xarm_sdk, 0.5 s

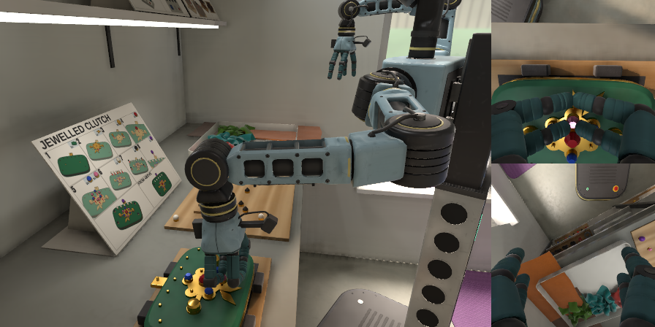R 365 -247 327, 0 0 -100, 0 100 0, 112, tips 19 -66 131, 19 66 131, -19 66 131, -19 -66 131. L 149 639 68, -13 -7 -99, -47 88 0, 0, tips 19 6 108, 19 -7 108, -19 -10 110, -19 10 110. Base. Camera -167 1001 476, 58 -73 -36, -78 -62 0
right.set_servo_cartesian([364.7, -247.4, 327.1, 180.0, -0.1, -180.0])
right.set_gripper_position(850)
right.move_thumb(18.6, -65.8, 131.2)
right.move_index(18.6, 65.7, 131.2)
right.move_middle(-18.6, 65.7, 131.2)
right.move_ring(-18.6, -65.7, 131.2)
left.set_servo_cartesian([149.3, 639.0, 67.6, 179.9, -8.3, -151.6])
left.set_gripper_position(0)
left.move_thumb(18.6, 6.2, 108.2)
left.move_index(18.6, -6.7, 108.1)
left.move_middle(-18.6, -10.4, 109.8)
left.move_ring(-18.6, 10.1, 109.9)
base.move(0.0, 0.0, 0.0)

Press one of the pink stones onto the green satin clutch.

right.set_servo_cartesian([364.6, -247.4, 327.1, 179.9, -0.1, -180.0])
left.set_servo_cartesian([150.0, 639.3, 60.8, 180.0, -8.3, -151.6])
left.move_thumb(18.6, 4.8, 107.8)
left.move_index(18.6, -4.2, 106.7)
left.move_middle(-18.6, -5.2, 106.7)
left.move_ring(-18.6, 4.8, 106.6)
base.move(-0.1, 0.1, 0.0)
